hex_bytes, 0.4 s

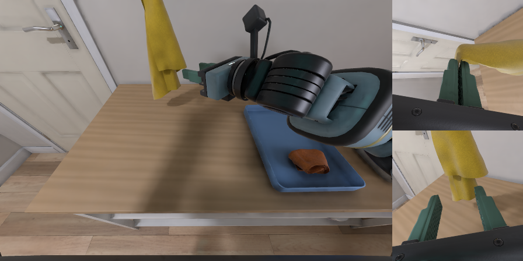R -1 144 323, -65 21 73, 75 0 67, 44. L -113 -40 413, -52 52 67, 44 84 -31, 2. Base. Head 0 49. Camera 1147, 0 75 66, 100 0 0

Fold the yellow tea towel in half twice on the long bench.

8008008008008008009938037F97FC7F87FC495FC8800800800800800
